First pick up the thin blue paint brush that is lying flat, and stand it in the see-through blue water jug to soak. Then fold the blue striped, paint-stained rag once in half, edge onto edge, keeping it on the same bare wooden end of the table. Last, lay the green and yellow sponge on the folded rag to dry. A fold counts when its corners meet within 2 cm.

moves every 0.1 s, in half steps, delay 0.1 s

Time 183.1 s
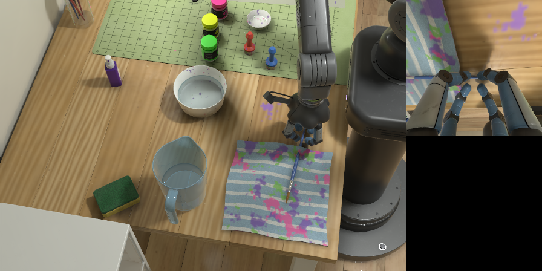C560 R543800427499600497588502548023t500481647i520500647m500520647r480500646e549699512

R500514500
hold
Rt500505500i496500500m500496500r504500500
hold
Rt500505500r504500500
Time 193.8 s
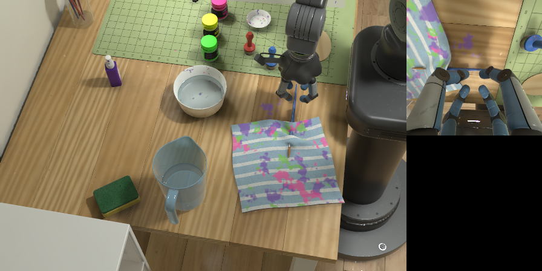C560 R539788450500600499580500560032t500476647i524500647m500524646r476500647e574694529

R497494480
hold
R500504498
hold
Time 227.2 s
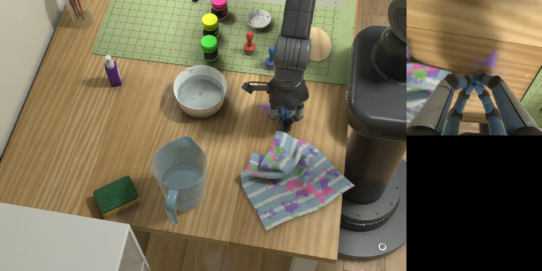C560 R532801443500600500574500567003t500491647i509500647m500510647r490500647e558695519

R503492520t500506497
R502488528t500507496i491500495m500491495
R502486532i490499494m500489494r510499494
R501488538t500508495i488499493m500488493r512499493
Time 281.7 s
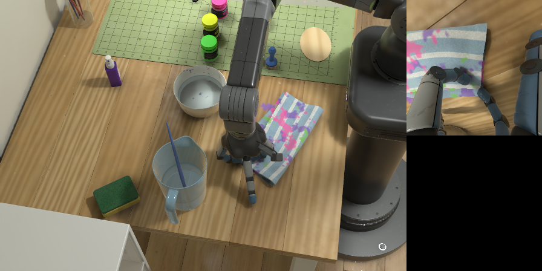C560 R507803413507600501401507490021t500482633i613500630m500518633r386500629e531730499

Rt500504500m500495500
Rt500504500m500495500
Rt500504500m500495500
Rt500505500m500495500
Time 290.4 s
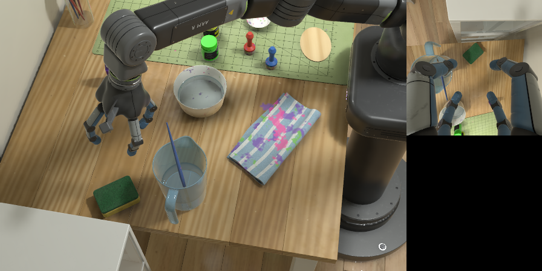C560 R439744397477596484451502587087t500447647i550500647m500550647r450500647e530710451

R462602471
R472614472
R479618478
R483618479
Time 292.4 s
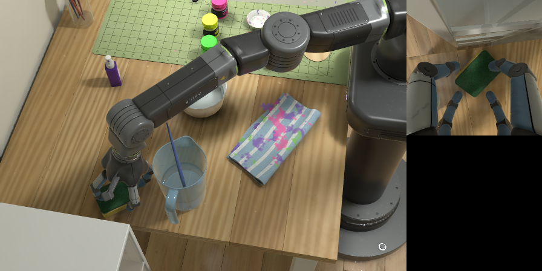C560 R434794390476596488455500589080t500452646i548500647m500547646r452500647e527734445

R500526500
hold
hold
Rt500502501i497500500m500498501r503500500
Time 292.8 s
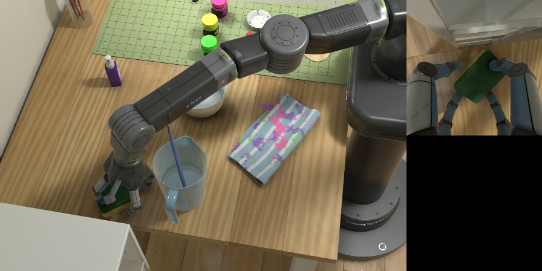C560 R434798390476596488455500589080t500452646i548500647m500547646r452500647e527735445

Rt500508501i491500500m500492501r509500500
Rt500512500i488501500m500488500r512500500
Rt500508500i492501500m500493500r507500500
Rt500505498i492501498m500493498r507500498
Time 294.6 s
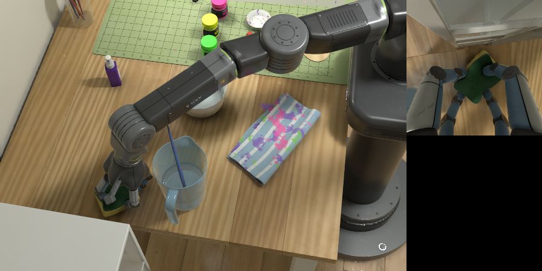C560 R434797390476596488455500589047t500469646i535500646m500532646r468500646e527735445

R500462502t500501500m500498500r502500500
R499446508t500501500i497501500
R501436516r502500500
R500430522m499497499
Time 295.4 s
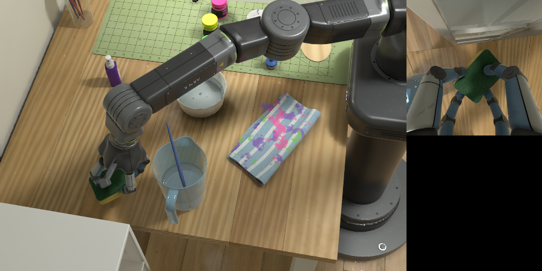C560 R434783393476596488455500589052t500468647i536500647m501536647r465499647e526728449

hold
R500498500502500500500
hold
hold
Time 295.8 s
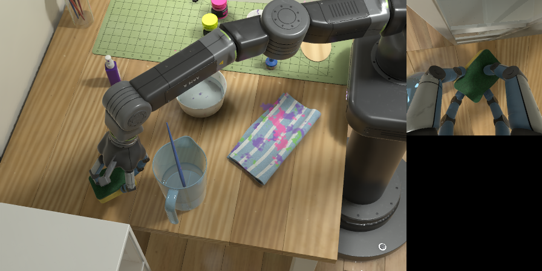C560 R434783394476596488455500589052t500467647i536500647m501536647r465499647e527728449

hold
R506490534
R511480571i499500499
R515472605
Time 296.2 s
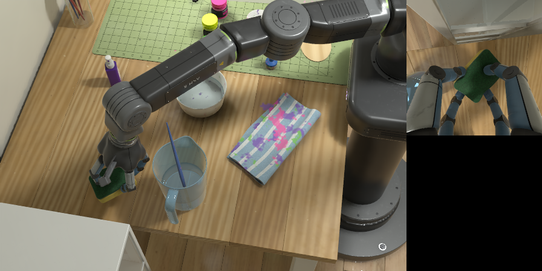C560 R434782395476597489454499589052t500467647i536500647m501536647r465499647e526726455

R518470614e498476640
R524470614
R532470613498498498500
R550470610498494500500
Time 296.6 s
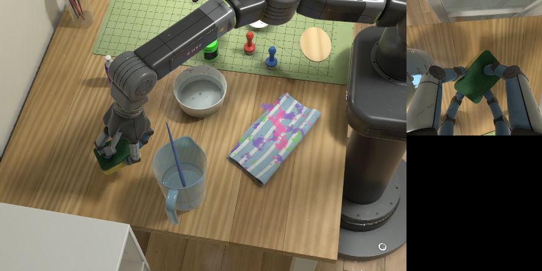C560 R437777413476596489455499589052t500467647i536500647m501536647r465499647e526722477

R569474607498492500500
R593480599500488500500
R610484588500486500500
R627490573500484500500e575484634
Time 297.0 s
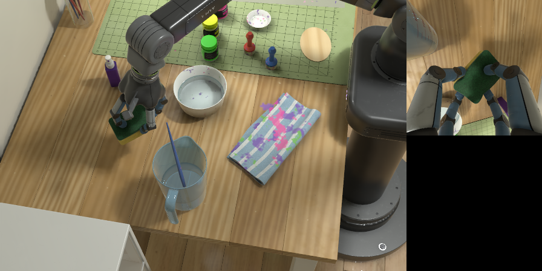C560 R448773430476596487450499587052t500467647i536500647m501536647r465499647e534717501

R636496558498482500500
R644502538498478500500
R647508518498476500500
R648512500498476500500e569500573
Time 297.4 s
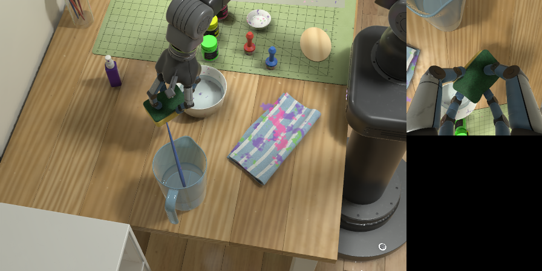C560 R470772439476596484442499581052t500467647i536500647m501536647r465499647e547715519

R649516488498476500500e562504563
R648518482498474500500e558508554
R648520480498474500500e555508548
R646524480498476500500e553508542
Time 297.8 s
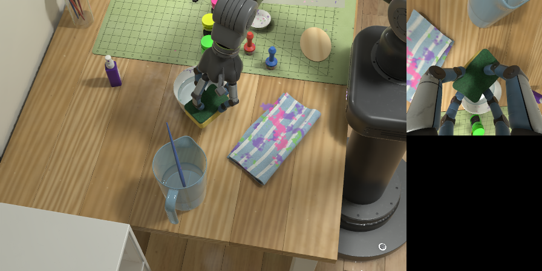C560 R494775438478595480431499573052t500467647i536500647m501536647r465499647e557716529

R640530480498478500500e547510537
R626540481498484500500e538510529
R607550484e525512520
R589558484
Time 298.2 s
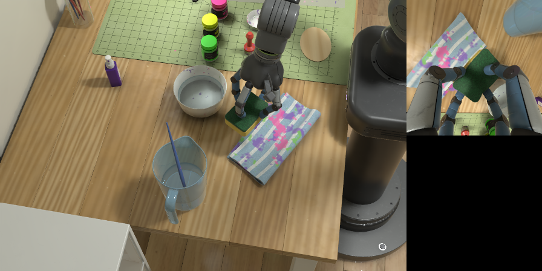C560 R516780435479595477424499564052t500467647i536500647m501536647r465499647e564717534

R573562487500498498500
R549554489
R526546496
R510540499
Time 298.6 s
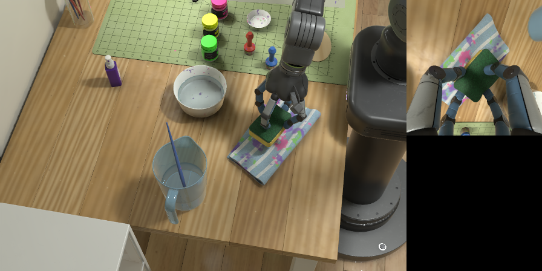C560 R527789433480595476423500564052t500467647i536500647m501536647r465499647e564718535

R502536500
hold
R500514500
R500504500
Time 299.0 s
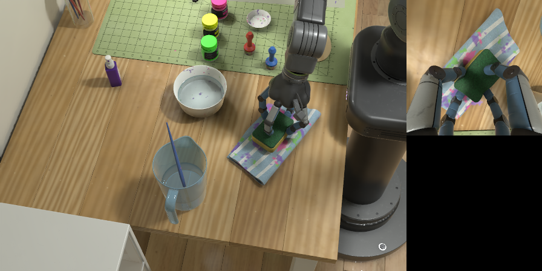C560 R528794432480595476423500563052t500467647i536500646m501536647r465499647e563719534

hold
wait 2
Rt500498500i501500500m499500499r500501499
Rt500492500i506500500m499506500r493501500
Rt500488500i509500500m499509500r490501500
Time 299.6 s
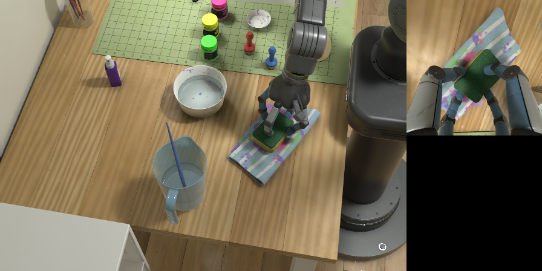C560 R528795432480595476423500563055t500465647i536500646m501537647r464499647e563719534

Rt500490500i510500501m499509500r491501500
Ri509501501
Ri507501500m500503499
Rm500501500
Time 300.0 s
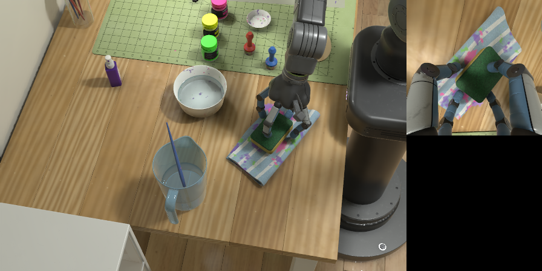C560 R528795433480595476423500563076t500454647i546500647m500546647r455500647e563719534

R500496500
R500476500i499500500e506500504
R500452500t500497500i500499500m500502500r497500500
R498430500t500491500i506500500m500508500r492500500
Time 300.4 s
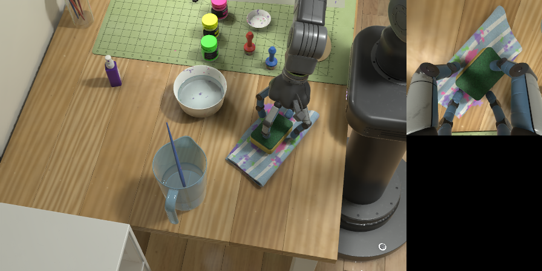C560 R528793433480595476423500563077t500454647i549500647m500547647r454500647e564719535

R498418500504500496500t500486500i512500500m500513500r486500500
R494400502511500491500t500483500i516500500m500517500r483500500e491460481
R492382503519500485500t500483500i518500500m500518500r482500500e474448464
R492366503523498480500t500483500i518500500m500519500r482500500
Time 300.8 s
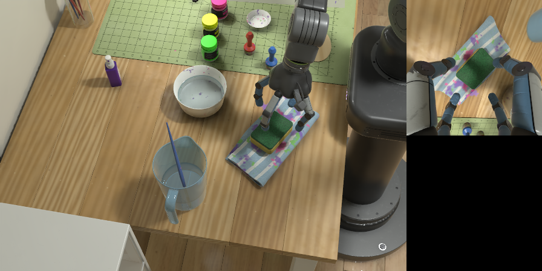C560 R527780433483596479423500564108t500437647i562500647m500561647r439500647e564713533

R492360501528500478500t500483499i518500499m500518499r482500499
R492362499528500476500t500487500i516500499m500516499r484500499
R494374500526500478500
R496416500519500483500t500496500
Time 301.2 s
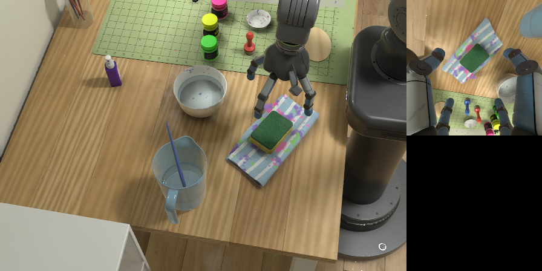C560 R526758434494600493423500564150t500417647i584500646m500584646r417500647e558701523

R498460500t500496499
Rt500498499
hold
Rt500501500
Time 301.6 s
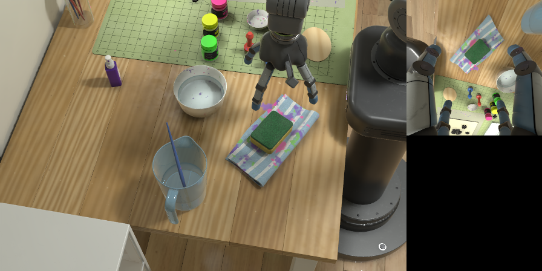C560 R526750434500600500423500563150t500414646i586500646m500586646r414500647e557698520

hold
hold
hold
hold
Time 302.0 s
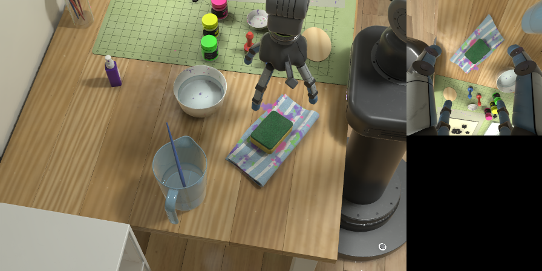C560 R526750434500600500423500563150t500414646i586500646m500586646r414500647e557698520

hold
hold
hold
hold
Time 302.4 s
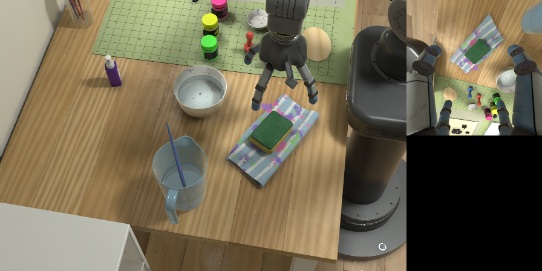C560 R526750434500600500423500563150t500414646i586500646m500586646r414500647e557698520

done
